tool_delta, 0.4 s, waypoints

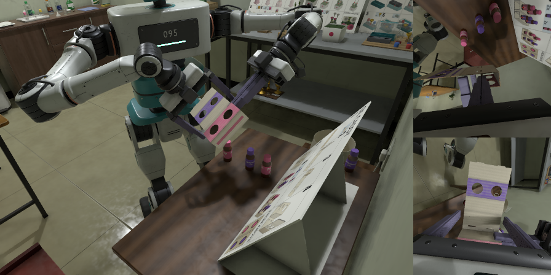R 10 402 671, 58 77 27, 70 -64 32, 128. L 56 358 643, -70 64 -32, 42 0 -91, 1. Camera 582, -3 58 82, 100 5 0

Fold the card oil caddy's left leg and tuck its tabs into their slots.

R483501457500497500500 L500500500500500500499
